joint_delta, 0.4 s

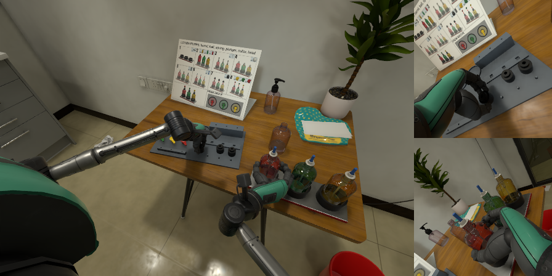R joints 23 3 -64 88 117 86 -12, 502 38 838, 93 27 -25, 28 -96 0, 55, tips 15 9 124, 24 78 125, 6 79 125, -10 40 60, -21 40 54. L joints 26 56 -35 109 27 -65 53, 515 296 795, 0 0 -100, -98 -21 0, 22, tips 15 -28 124, 24 -65 125, 6 -64 125, -10 -41 56, -22 -41 51. Torso joints 249. Base. Head 27 39. Camera 128 39 1303, 61 35 -71, 45 -89 -5

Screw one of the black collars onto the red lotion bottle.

R500500500500500500500485t500514499i499492499m500493499r500501497l500501497 L598375454551406242642485t501486497i499507498m500506497r499498499l501501501 B500500500
